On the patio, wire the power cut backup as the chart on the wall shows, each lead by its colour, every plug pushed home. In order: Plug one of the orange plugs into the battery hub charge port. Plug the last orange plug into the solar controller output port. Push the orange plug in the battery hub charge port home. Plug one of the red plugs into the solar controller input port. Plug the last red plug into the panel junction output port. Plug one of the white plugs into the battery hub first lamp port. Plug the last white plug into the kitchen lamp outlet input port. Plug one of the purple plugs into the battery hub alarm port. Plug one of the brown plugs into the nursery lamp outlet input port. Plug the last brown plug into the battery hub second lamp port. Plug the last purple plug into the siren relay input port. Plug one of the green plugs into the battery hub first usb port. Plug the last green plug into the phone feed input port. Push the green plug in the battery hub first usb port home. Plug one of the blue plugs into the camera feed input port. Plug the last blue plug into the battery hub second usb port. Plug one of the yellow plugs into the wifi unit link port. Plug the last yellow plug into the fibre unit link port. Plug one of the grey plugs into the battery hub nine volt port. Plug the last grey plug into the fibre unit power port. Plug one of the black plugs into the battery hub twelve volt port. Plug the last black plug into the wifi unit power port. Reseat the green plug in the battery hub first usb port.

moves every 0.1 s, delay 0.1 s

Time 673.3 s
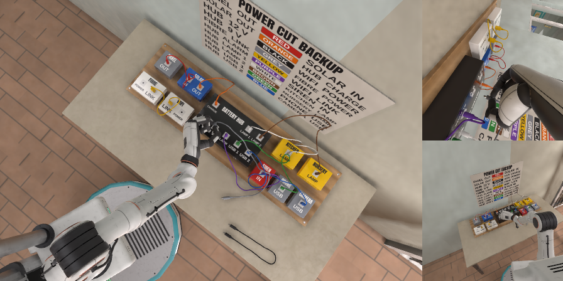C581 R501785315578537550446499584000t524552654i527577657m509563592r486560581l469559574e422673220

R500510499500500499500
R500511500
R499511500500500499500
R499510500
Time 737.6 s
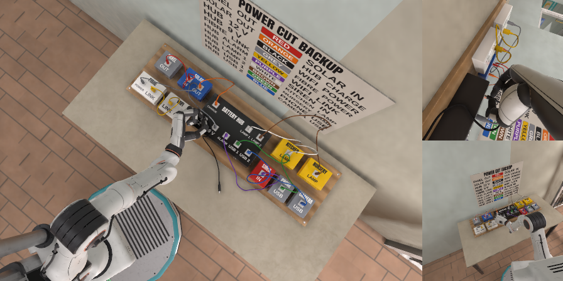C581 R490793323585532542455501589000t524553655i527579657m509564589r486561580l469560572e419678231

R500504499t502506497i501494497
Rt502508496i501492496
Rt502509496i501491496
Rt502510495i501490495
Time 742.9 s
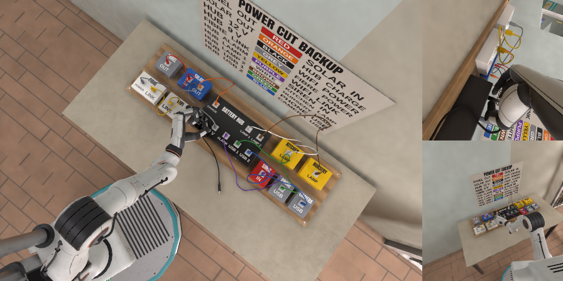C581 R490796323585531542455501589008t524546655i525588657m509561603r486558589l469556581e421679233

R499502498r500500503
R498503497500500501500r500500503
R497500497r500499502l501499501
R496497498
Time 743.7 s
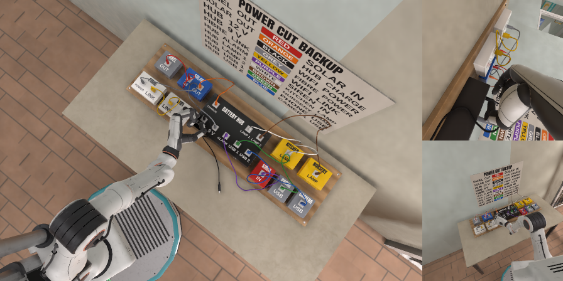C581 R487794321585532542455500589008t524546655i525588657m509561605r486557594l470555584e419677231

R488492494
R489492495
R494496497
R498499499
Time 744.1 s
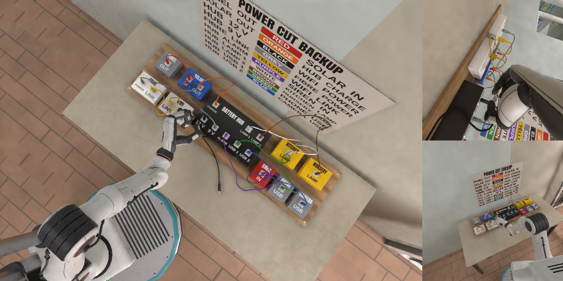C581 R482791319585532542455500589008t524546655i525588657m509561605r486557594l470555584e415674229

hold
hold
R497498498i500499500
R494493495502499501500
R488487492504497501500
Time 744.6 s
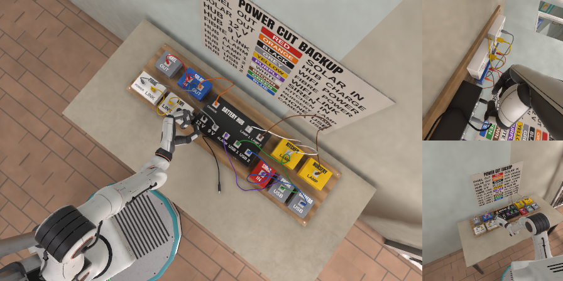C581 R481790319585532543455500589008t524546655i525588657m509561605r486557594l470555584e414673228

R485483489505496502500
R485480483506495504500
R489479479508495506500
R496483476509495508500
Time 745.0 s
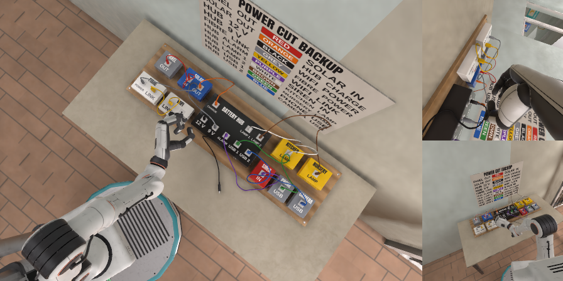C581 R474781313580532551450490586007t524546655i525588657m509561605r486557594l470555584e410668221

R502487475509494510500
R508489473509493512500
R511489471509492513500
R513490470508491513500
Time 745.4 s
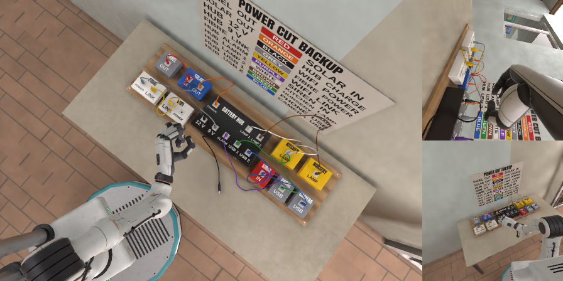C581 R475775303569537562445471578007t524546655i525588657m509561605r486557594l470555584e412665212

R513492469507490513500
R514495471506489512500
R515497471504487512500
R515501475501486511500
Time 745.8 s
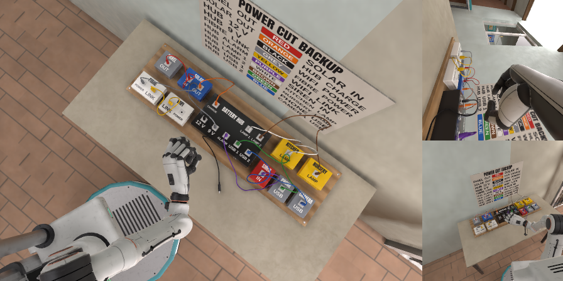C581 R479771291550541576440453565007t524546655i525588657m509561605r486557594l470555584e420667204

R515505477499485510500
R515509480497484509500
R516510481495484507500
R514510483494484505500
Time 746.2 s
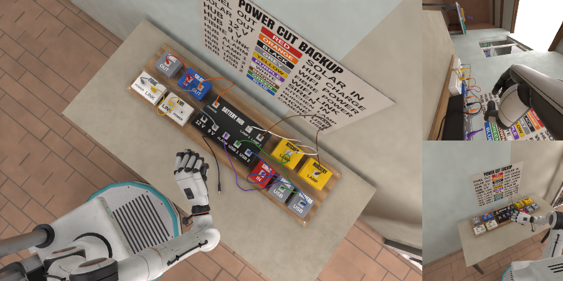C581 R484773281525548584434445551007t524546655i525588657m509561605r486557594l470555584e432674200

R512510485493484503500
R511509487491486502500
R511508488490486501500
R510507488490486500500
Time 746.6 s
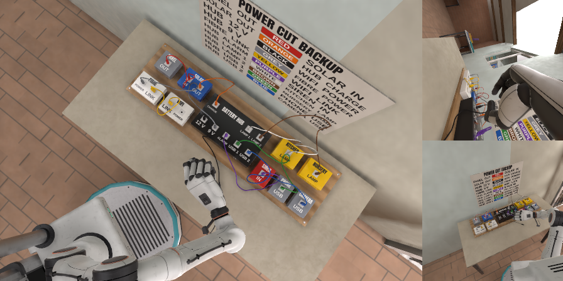C581 R488777275503558581426447541007t524546655i525588657m509561605r486557594l470555584e441681199

R510507489489486499500
R509506489488487499500
R508507490487487498500
R508507490486488498500
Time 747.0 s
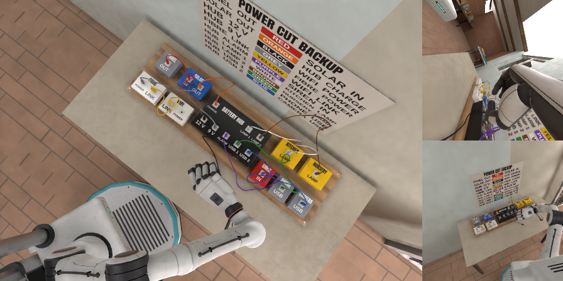C581 R491780269488571570417454532007t524546655i525588657m509561605r486557594l470555584e447687201

R509507491485488497500
R509507492485489497500
R509508493485490497500
R509510493485490497500
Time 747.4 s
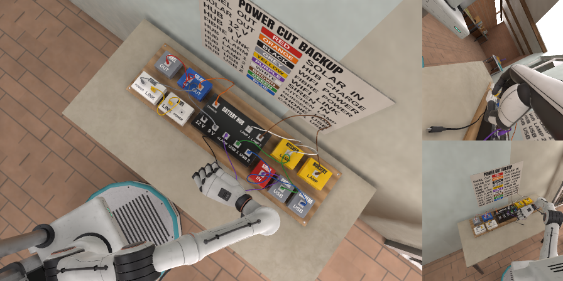C581 R495784265480584550411463526007t524546655i525588657m509561605r486557594l470555584e450692205

R509512493484490496500
R509514494484491496500
R508515494484492496500
R508515494484492496500
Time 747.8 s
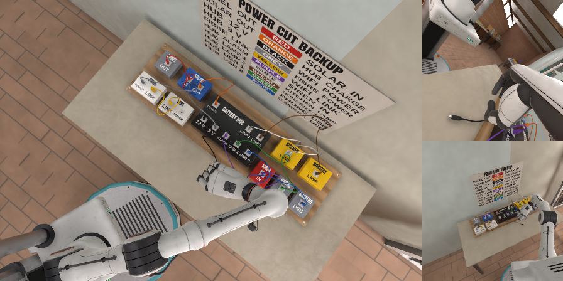C581 R499789260478594526406473520007t524546655i525588657m509561605r486557594l470555584e453699212

R508514494484493496500
R508514494484494495500
R507515494485494495500
R506519495485494496500
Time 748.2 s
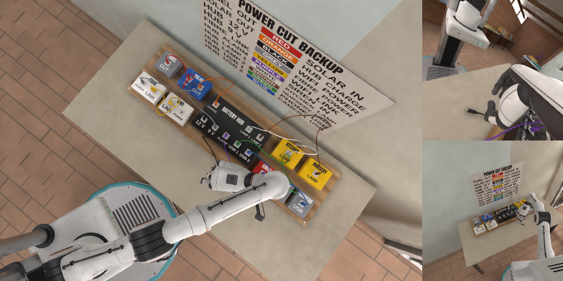C581 R503795256483598501403483515007t524546655i525588657m509561605r486557594l470555584e455707218

R507523494485494496500
R508526495486495496500
R508527496488496496500
R506523497491498497500
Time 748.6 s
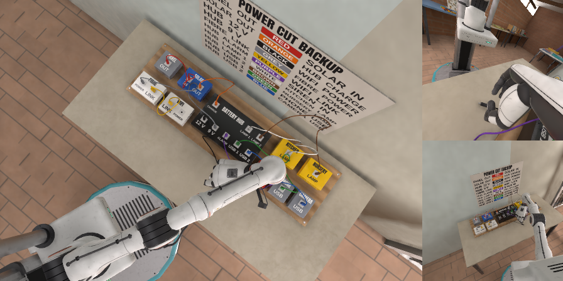C581 R507805253488597479401490511007t524546655i525588657m509561605r486557594l470555584e457717225

R504515498495499498500
R502507500498499499500
hold
hold
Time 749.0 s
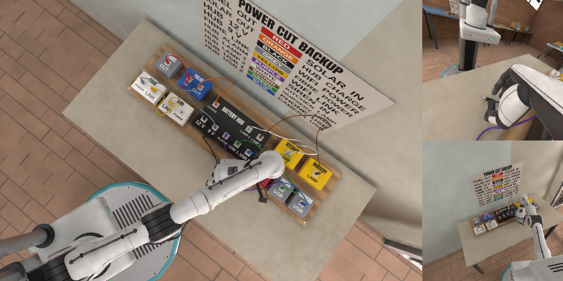C581 R508810252490595471401493510007t524546655i525588657m509561605r486557594l470555584e459726227

R499501499
hold
hold
R499502500500499499500
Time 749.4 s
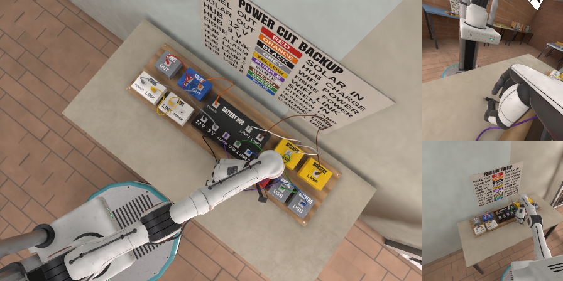C581 R508810252490595471401493510007t524546655i525588657m509561605r486557594l470555584e459725227

R498504500499498499500
R497507501498497500500
R495509501498496500500
R495511502497494500500
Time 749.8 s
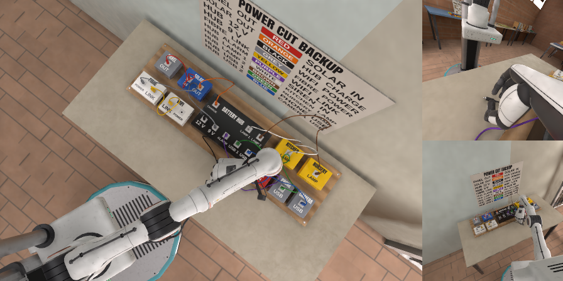C581 R508812252492595469400493506007t524546655i525588657m509561605r486557594l470555584e458726229

R494511502497494500500
R494512502497495500500
R495510501498495500500
R496508501498496500500
